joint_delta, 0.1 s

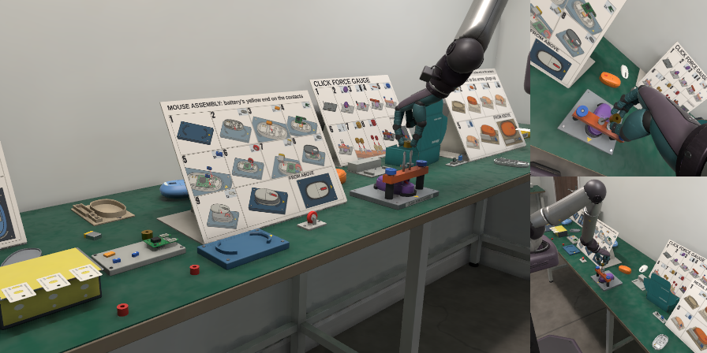R joints 35 59 33 128 21 -40 -45, 456 8 951, 0 0 -100, 100 1 0, 13, tips 15 32 124, 25 59 126, 6 61 125, -10 43 56, -22 42 51. Torso joints 870. Base. Camera -227 1056 1187, 73 -63 -27, -65 -76 1

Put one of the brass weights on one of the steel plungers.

R491507501496503493502487t501510497i499493498m500497499r500500499l500500500 B500500500
